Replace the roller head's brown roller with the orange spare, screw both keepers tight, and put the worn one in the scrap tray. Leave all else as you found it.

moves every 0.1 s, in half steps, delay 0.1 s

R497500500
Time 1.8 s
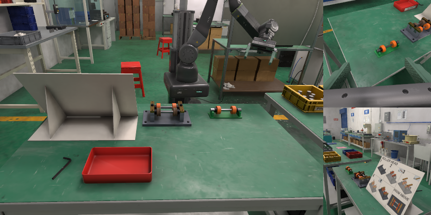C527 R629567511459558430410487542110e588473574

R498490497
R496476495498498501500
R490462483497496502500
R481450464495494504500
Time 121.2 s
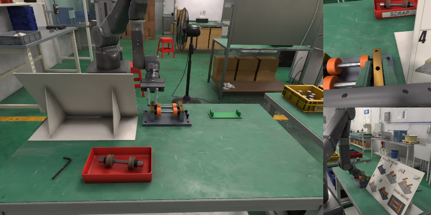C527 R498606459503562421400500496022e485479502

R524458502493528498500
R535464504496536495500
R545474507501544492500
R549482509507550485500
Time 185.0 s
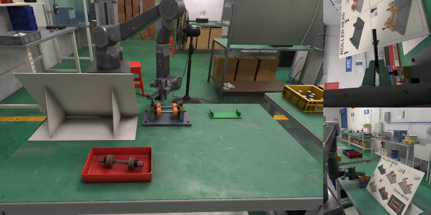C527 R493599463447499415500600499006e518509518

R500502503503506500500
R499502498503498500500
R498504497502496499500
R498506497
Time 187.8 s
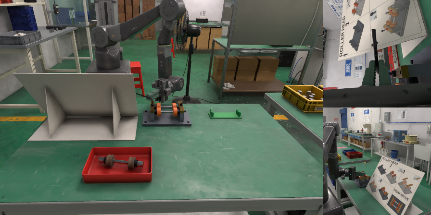C527 R493600463444499417500600499006e518510518

hold
hold
R498498501500500500514
hold
hold
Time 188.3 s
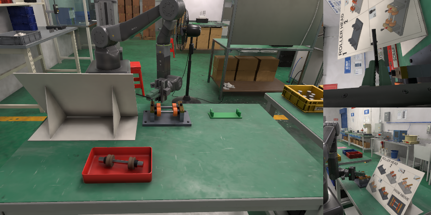C527 R493600463445500416500600500006e518509518

hold
hold
hold
R500500503
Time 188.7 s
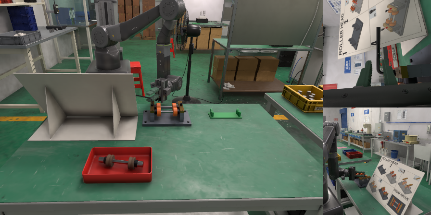C527 R493600463445500416500600500020e518509518

R507500512
R511498522504502502500
R506492518521508512500
R498486507542516524500
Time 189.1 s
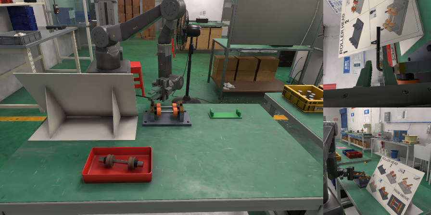C527 R495599467443503418496600507020e519507522

R494486502560520531500
R494486502571518529540
R496488501579512524540
R497492500582504517540
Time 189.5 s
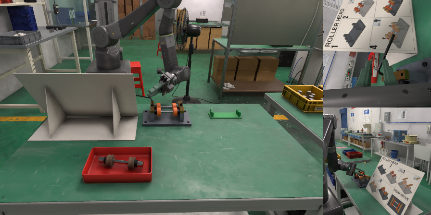C527 R494596467430528434479580556030e512493523

R498496501581496512540
R500496500582490507540
R503498498583482501540
R503498498579474496500
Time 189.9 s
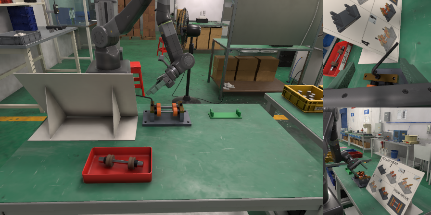C527 R494596466431559457470531590110e502481521

R504498499574468490500
R508498497571462485500
R508500497565456480500
R508500497558450477500
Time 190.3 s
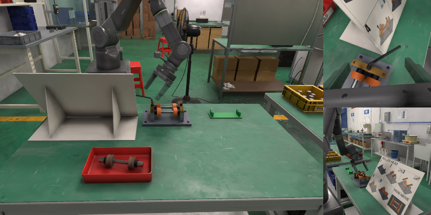C527 R496596466448583478445487582110e491473517

R508500494550446473500
R510500493545444470500
R508498494539440469500
R508500494531438467500
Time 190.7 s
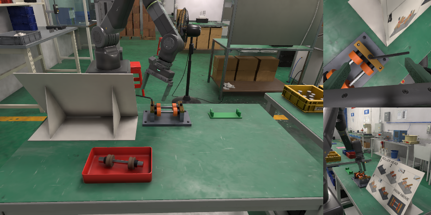C527 R498596464473596493413479545110e482467514

R510500493521440467500
R510502493515442469500
R505506494508454477500
R502512496504468485500
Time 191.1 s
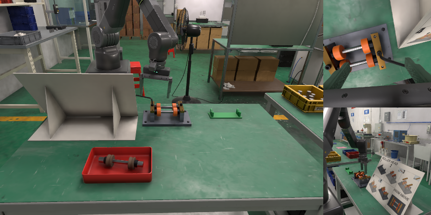C527 R501597462496600499400496504110e476465512

R500522500501482492500
R498528501
R497518502
hold
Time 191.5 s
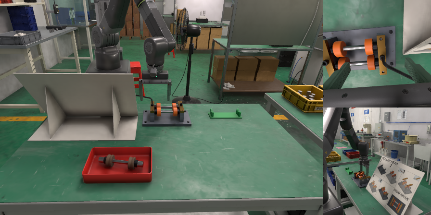C527 R501602462500600500400500496110e477467509

hold
hold
hold
R505502521
R515506541
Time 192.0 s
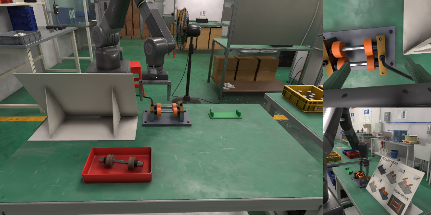C527 R501603463500600500400500496110e477467510

R521504552
R525500554
R528498549
R531498539502504499500
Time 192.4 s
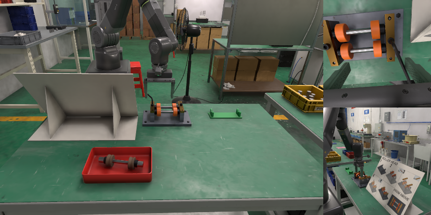C527 R507603474500600499400500496110e481466516

R533498521502522499500
R531500502500540500500
R531500485500552500500
R530498473502560499500
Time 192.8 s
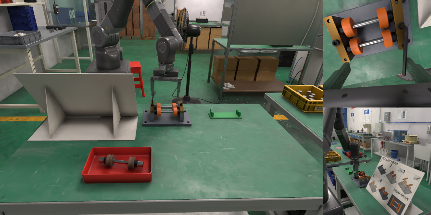C527 R515604475499600500403500522110e485468517

R526498464502564499500
R521498457499564498500
R517500453499564498500
R513500451499564498500
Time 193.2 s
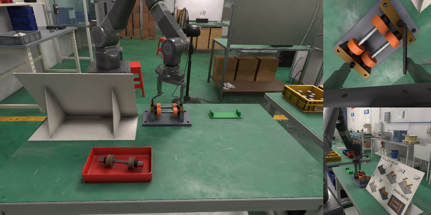C527 R519603467500600501424499566110e486471513

R506500448497564500500
R501498447497564500500
R495498446497564500500
R490498446497564500500
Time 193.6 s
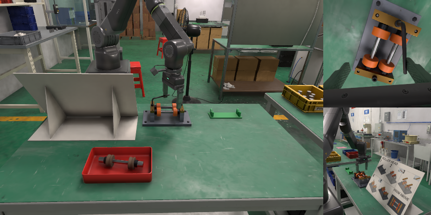C527 R519603457499600501464498593110e486475507

R484498445496564498500
R478498447496564498500
R472498449496564498500
R466498450496564498500
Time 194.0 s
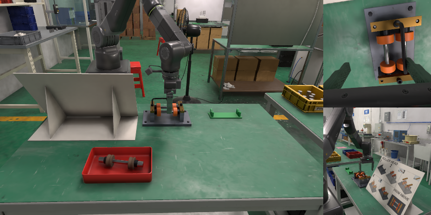C527 R516603449500600502506498600110e484477503

R460498455496564501500
R455498459496566501500
R450498462496566501500
R448498466496562501500
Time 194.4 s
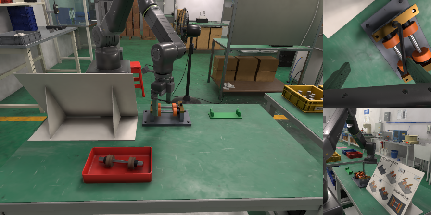C527 R507603442501600502557498582110e479477498

R458498474497542502500
R471498481497522502500
R481500484497510502500
hold
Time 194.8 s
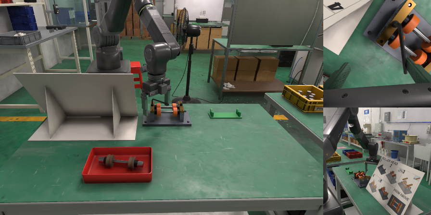C527 R503603441501600501572498570110e477476497

hold
hold
R495498506
R503492525
R503480525
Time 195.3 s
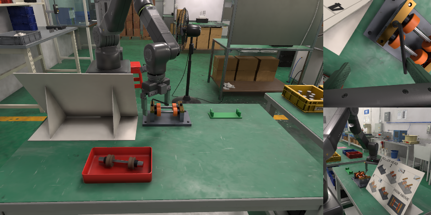C527 R503603441501600501573499569110e477475498

R502470513498500501460
R499474513499500506460
R500480517498500514460
R500484527495498526500
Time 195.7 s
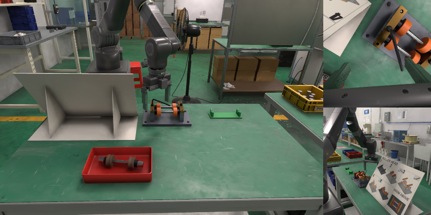C527 R504598445497600500573502568107e477472503

R499488536492496536460
R498492544486496548460
R492494546478496558466
R490494540468494561500
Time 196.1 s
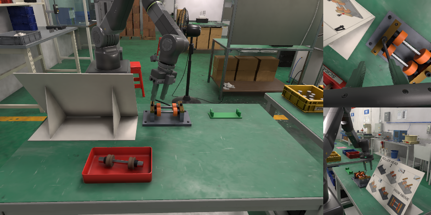C527 R504596453467594491566530569025e488474510

R489496533460492557500
R489500526455488553500
R490502520451486548500
R492504516449482545500
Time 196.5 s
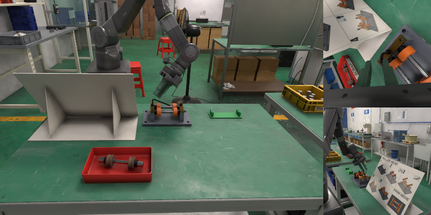C527 R502596459434565461539573556022e503484518

R494506512447476539500
R496510508445470533500
R501512504447466526500
R507516500456468518500
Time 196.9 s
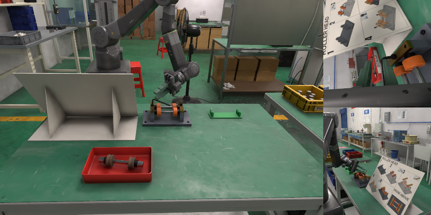C527 R501597462433523430508597524022e516501521

R511514494464472509500
R509510488475480503500
R501506484487490499500
R493502483494496499500
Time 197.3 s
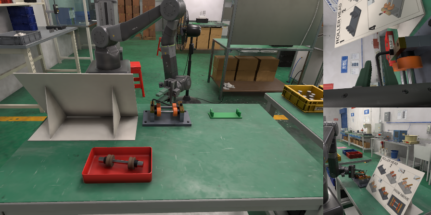C527 R504600460446501416500600501022e519511519

R488498484499498498478
R491498492500500500500
R496498498
hold
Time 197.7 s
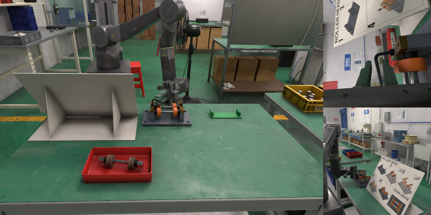C527 R502600457447499415500600500008e518512516

hold
hold
R500492500
R500482500
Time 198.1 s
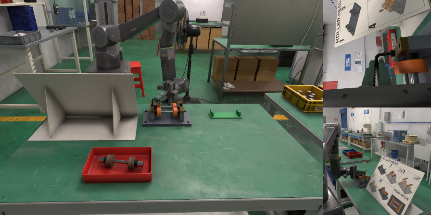C527 R502600457447499416499600500006e518511516

R506470501500496497500
R518464501500490500500
R546464506500482500500
R573468508500476500500
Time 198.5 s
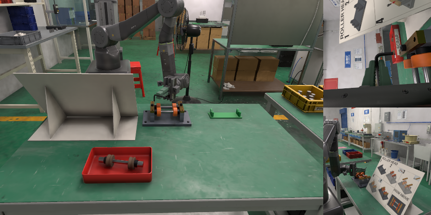C527 R508593457453500412500600500006e517505519

R597478510500468500500
R609490509500464500500
R597500510499468498500
R576510509499474498500
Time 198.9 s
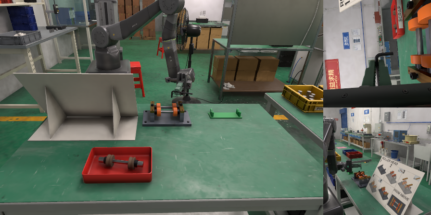C527 R530590460475500403500600500006e518504525

R545518504500484500500
R518522501500492500500
R506520501
R498518501
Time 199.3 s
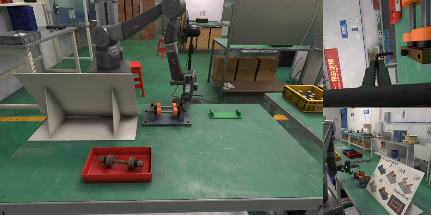C527 R536595460483500402500600500006e521508525

R497512502
hold
hold
R497502500
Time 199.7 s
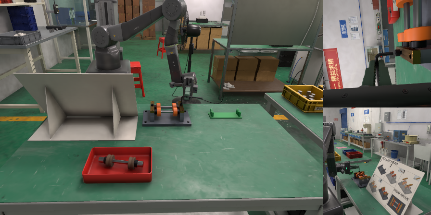C527 R536597461483500401500600500006e521510525

R497506500
R498508501
R498506501
hold
